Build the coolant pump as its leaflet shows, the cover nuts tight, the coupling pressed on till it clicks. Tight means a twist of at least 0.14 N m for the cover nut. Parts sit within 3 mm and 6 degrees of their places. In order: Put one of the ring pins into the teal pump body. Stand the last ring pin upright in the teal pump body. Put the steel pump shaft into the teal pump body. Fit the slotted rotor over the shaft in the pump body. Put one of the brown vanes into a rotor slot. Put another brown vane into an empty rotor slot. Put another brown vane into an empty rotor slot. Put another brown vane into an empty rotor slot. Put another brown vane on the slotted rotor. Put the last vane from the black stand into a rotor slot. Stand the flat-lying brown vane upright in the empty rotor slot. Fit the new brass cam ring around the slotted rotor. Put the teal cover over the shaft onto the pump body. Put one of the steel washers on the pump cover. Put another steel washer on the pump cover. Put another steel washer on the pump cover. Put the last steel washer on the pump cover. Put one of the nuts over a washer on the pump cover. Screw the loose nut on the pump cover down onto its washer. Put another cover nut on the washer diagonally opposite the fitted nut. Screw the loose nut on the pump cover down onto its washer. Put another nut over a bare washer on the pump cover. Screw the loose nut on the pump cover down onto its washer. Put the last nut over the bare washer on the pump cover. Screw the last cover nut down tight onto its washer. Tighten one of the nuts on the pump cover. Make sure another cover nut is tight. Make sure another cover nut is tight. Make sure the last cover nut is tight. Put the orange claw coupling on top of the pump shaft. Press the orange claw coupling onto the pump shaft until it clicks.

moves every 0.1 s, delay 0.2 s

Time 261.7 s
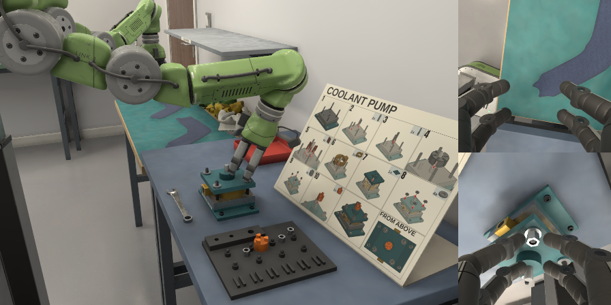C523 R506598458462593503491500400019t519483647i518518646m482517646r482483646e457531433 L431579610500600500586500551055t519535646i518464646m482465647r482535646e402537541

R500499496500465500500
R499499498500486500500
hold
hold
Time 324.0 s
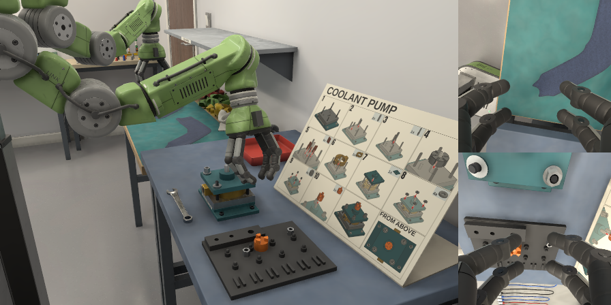C523 R518594434512594467593501537028t518479646i518522647m482521647r482479647e441549428 L431579610500600500586500551055t519535646i518464646m482465647r482535646e402537541

R522532473501521499500
R512530486501515498500
R504519495501508498500
hold
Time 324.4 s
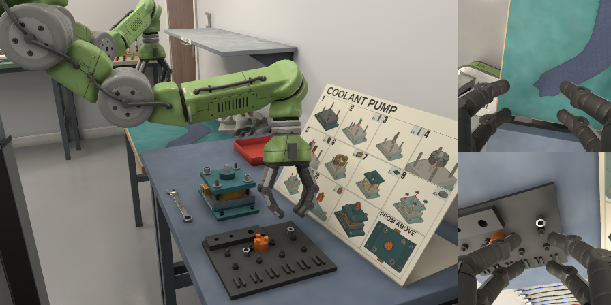C523 R530606421500594465600501504027t518479646i518522647m482521647r482479647e455543426 L431579610500600500586500551055t519535646i518464646m482465647r482535646e402537541

hold
R498500500
hold
hold
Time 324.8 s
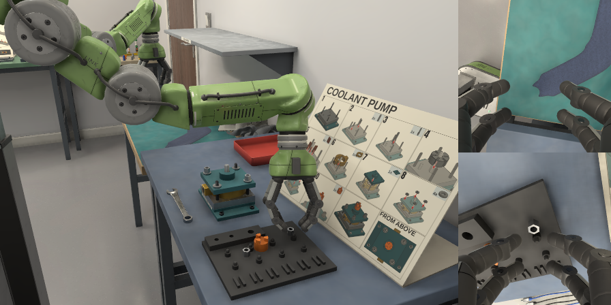C523 R531609420500594466600500499027t518479646i518522647m482521647r482479647e455543426 L431579610500600500586500551055t519535646i518464646m482465647r482535646e402537541

R500501499
hold
hold
hold
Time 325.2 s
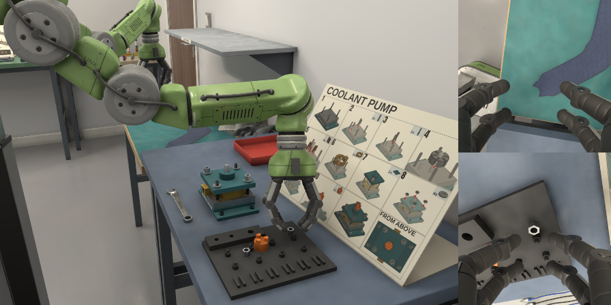C523 R531610420500594466600500500027t518479646i518522647m482521647r482479647e455543426 L431579610500600500586500551055t519535646i518464646m482465647r482535646e402537541

R499506500e503506501 L499501499
R499511500
R499511499
R501506499
R499504499500500500500
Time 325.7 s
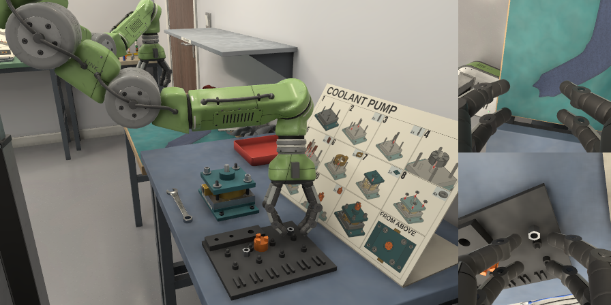C523 R531613421500594466600500500027t518479646i518522647m482521647r482479647e455545426 L431579610500600500586500551055t519535646i518464646m482465647r482535646e402539542

hold
Rt501500500
R498502499
Rt501502500i500498500m500497500r500503500
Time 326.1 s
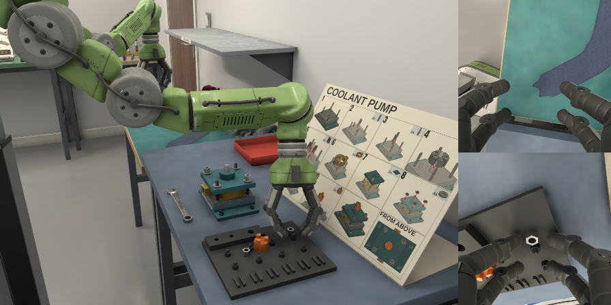C523 R531614421501594466600499500027t518479646i518522646m482521647r482479647e456545426 L431579610500600500586500551055t519535646i518464646m482465647r482535646e402539542

R498502499500499501500t500504500i500495500m500495500r500505500
Rm500495500
Rt500504500m500495500r500505500
R498502498500501500500t500504500i500496500m500495500r500505500
Rt500504500i500496500m500495500r500505500
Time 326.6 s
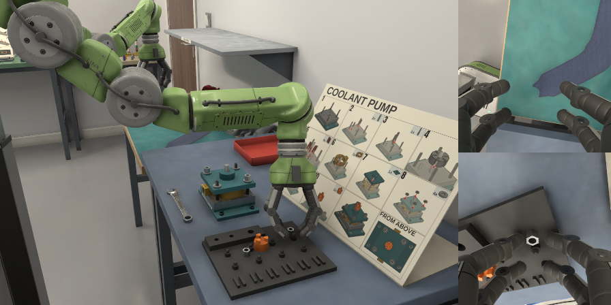C523 R531614421500594466600500500020t518482646i518518646m482517647r482483647e456545426 L431579610500600500586500551055t519535646i518464646m482465647r482535646e402539542

Rt500504500i500496500m500495500r500505500
Rt500504500i500496500
Rt500504500i500496500
R498499499t500504500i500496500
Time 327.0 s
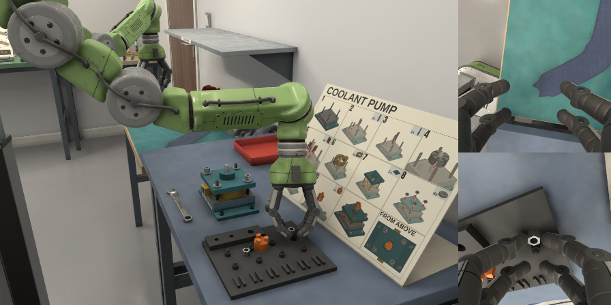C523 R531614421500594466600500500013t518486646i518515646m482511647r482489647e456545426 L431579610500600500586500551055t519535646i518464646m482465647r482535646e402539542

R498496499t500507497i500489496m500489495r500511495
R499491499t500514493i500478489m500478489r500521489
R499488499t500512493i500481490m500482490r500518491
R499490499t500505497i500491496m500493497r500506497
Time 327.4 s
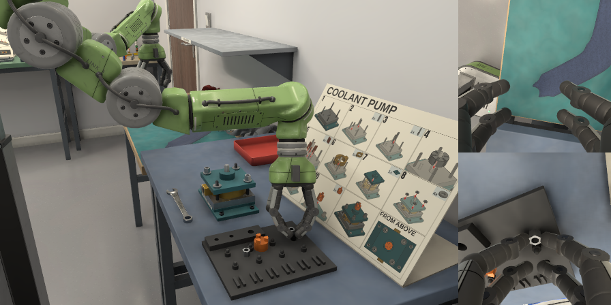C523 R531613421500594466600500500009t518488647i518513647m482506645r482494645e456545426 L431579610500600500586500551055t519535646i518464646m482465647r482535646e402539542

Rt500505498m500494498r500506498
Rt500507498m500493497r500507497
Rt500508497i500489496m500491496r500509496
hold
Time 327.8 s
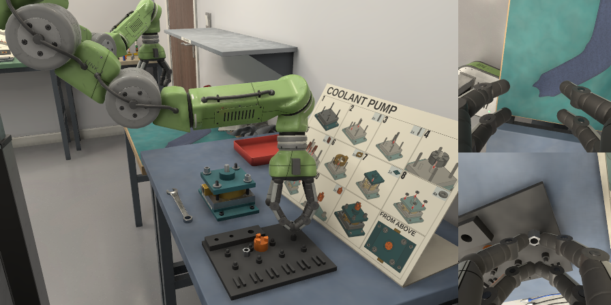C523 R531610421500594466600500500009t518488646i518512646m482506645r482494645e455545426 L431579610500600500586500551055t519535646i518464646m482465647r482535646e402539542

hold
R498498499
R498496498
Rt500507497i500490496m500492496r500508497
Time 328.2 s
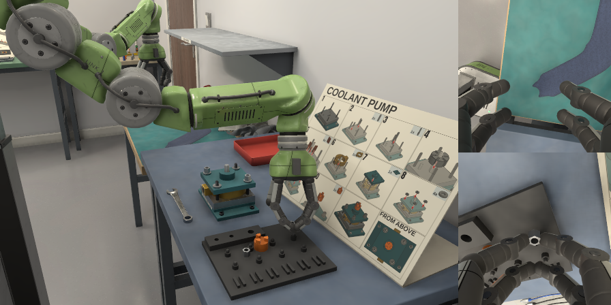C523 R531610421500594466600500500008t518488646i518513646m482506645r482494645e455545426 L431579610500600500586500551055t519535646i518464646m482465647r482535646e402539542

hold
hold
hold
R499494500500489500500
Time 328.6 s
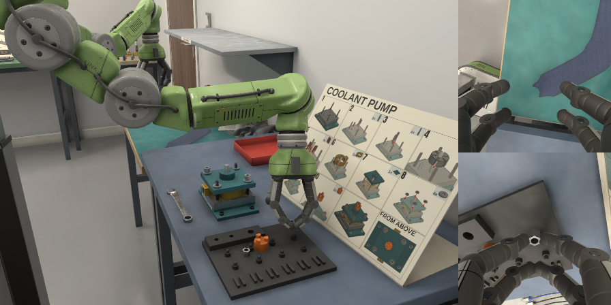C523 R531609420500594466600500500008t518488646i518513646m482506645r482494645e455545426 L431579610500600500586500551055t519535646i518464646m482465647r482535646e402539542

R497488501500478500500
R494484505500468500500
R492482508500462500500t500508497i500488496m500490496r500510496
R490483511500459500500t500510496i500486494m500488494r500512494
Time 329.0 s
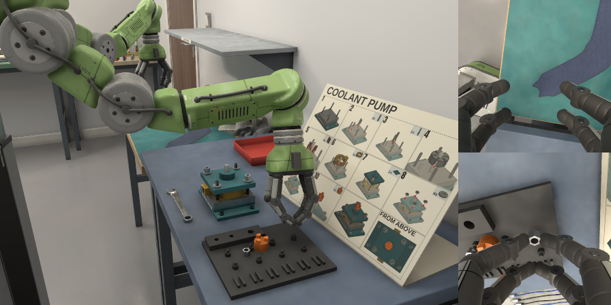C523 R530605422509594467596500526008t518488646i518513646m482506645r482494645e449549425 L431579610500600500586500551055t519535646i518464646m482465647r482535646e402538542

R489485514500457500500t500512495i500483493m500486493r500514493
R488488516500456500500i500482492m500484492r500516492
R488490516500456500500t500514494i500480491m500482491r500517491
R488492516500456501500
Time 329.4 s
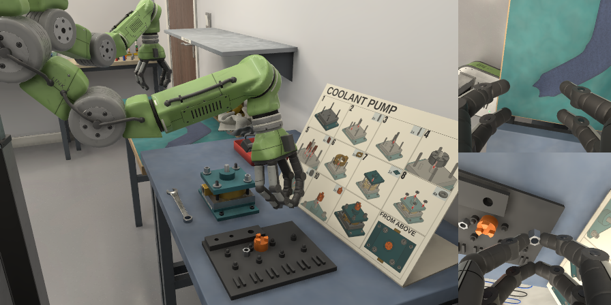C523 R527599428527594478563500577008t518489646i518512646m482506645r482495645e436554423 L431579610500600500586500551055t519535646i518464646m482465647r482535646e402538542

R488492517500456500500t500513494m500483491
R488493517500456500500i500481491r500516492
R488494517500456500500t500512494m500484492r500515492
R489494518500456500500i500482492m500485492
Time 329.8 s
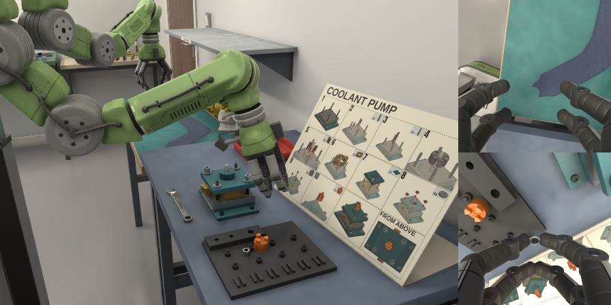C523 R522596436534594498505500600007t518489646i518512646m482505645r482495645e428557420 L431579610500600500586500551055t519535646i518464646m482465647r482535646e402538542

R488496518500456500500t500512495
R489495518500456500500
R488497518500456500500m500484492
R489496518500456500500t500512494
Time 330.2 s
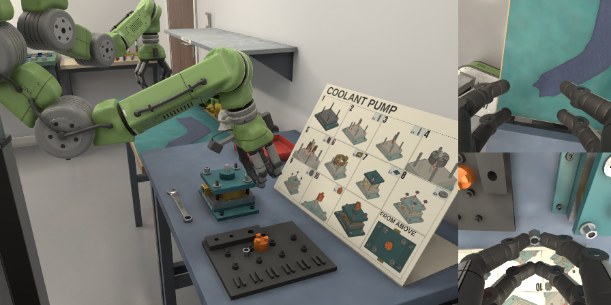C523 R517594445529594518445501584008t518489646i518512646m482505645r482495645e426556419 L431579610500600500586500551055t519535646i518464646m482465647r482535646e402539542

R489496518500456500500
R489495519500456500500t500512495i500483492m500485493r500514493
R489496519500456500500
R489496519500455500500
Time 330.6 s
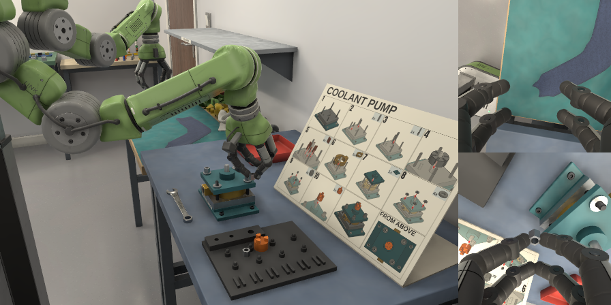C523 R513592453513594531406501535008t518489646i518512646m482505645r482495645e431553420 L431579610500600500586500551055t519535646i518464646m482465647r482535646e402539542

R489496519500455500500
R489495520500456500500
R489495520500456500500
R489496520500456500500t500511495i500484493m500486493r500513494
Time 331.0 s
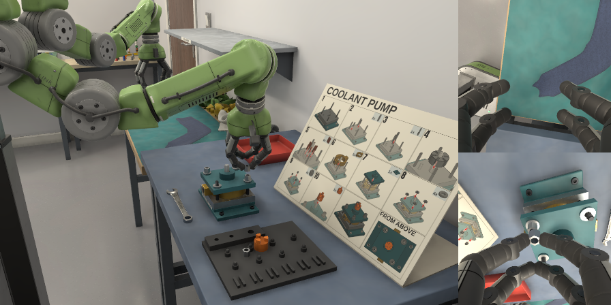C523 R508591462492594532404501472008t518489646i518512646m482505645r482495645e439548423 L431579610500600500586500551055t519535646i518464646m482465647r482535646e402539542

R489496520500456500500m500487493
R489498520500456500500i500485493
R489500520501457499500t500510495
R490503517501462500500r500513494
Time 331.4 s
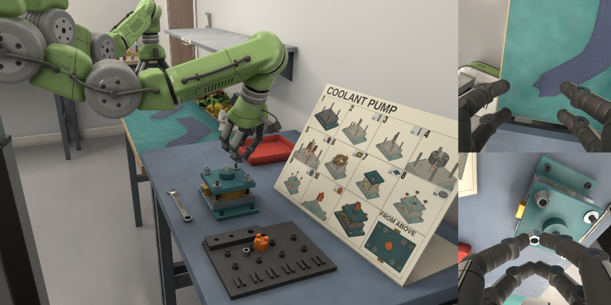C523 R503590470474594521439500421008t518489646i518512646m482505645r482494645e447539431 L431579610500600500586500551055t519535646i518464646m482465647r482535646e402539542

R492506513500468500500
R495508507500475499500t500512495i500484493m500486493r500514493
R497510503501482499500t500513494i500482492m500484492r500516492
R498507500501491500500i500481491m500483491r500517491
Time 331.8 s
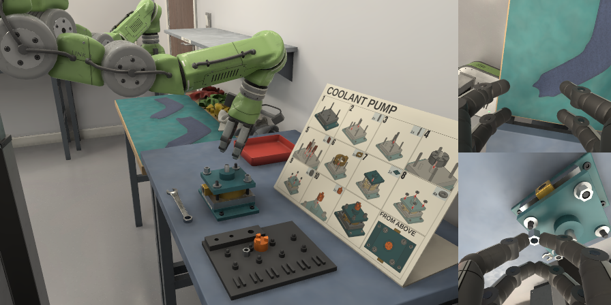C523 R500592476467594506482501402008t518488646i518512646m482505645r482494645e451533438 L431579610500600500586500551055t519535646i518464646m482465647r482535646e402539542

Rt500509496i500487495m500489495r500511495
R499499498500500499500t500505498i500493498m500494498r500505498
hold
R499499499i500492497m500494497
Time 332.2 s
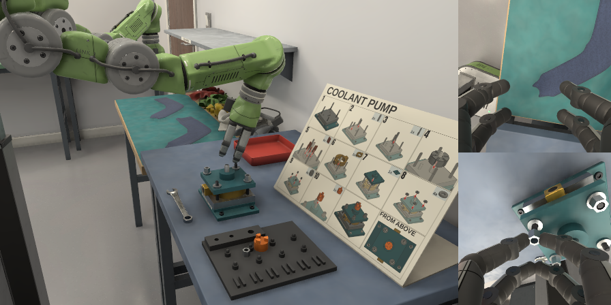C523 R499594476467594504490501400008t518488646i518512646m482506645r482494645e451533439 L431579610500600500586500551055t519535646i518464646m482465647r482535646e402539542

hold
R500500500499500502500
R499502500498500503500
R499503500498500502500
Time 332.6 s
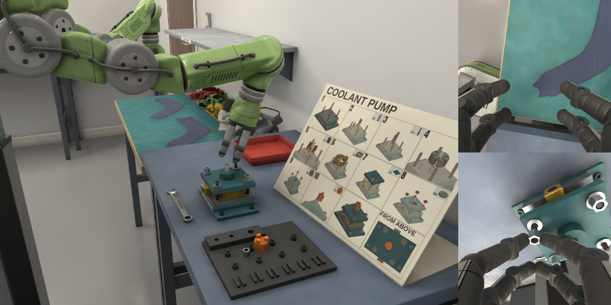C523 R499594476466594504490500400009t518488646i518513646m482506645r482494645e452533439 L431579610500600500586500551055t519535646i518464646m482465647r482535646e402539542

R499503499
R499503499
R498503499500500500500
R499503499
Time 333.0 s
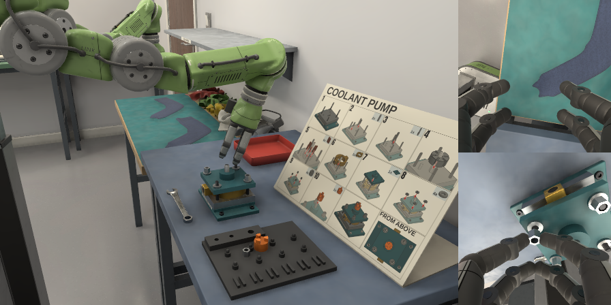C523 R500596477464593502490498400009t518488646i518513646m482506645r482494645e453532440 L431579610500600500586500551055t519535646i518464646m482465647r482535646e402539542

R499502499
R499501499
hold
R499500499
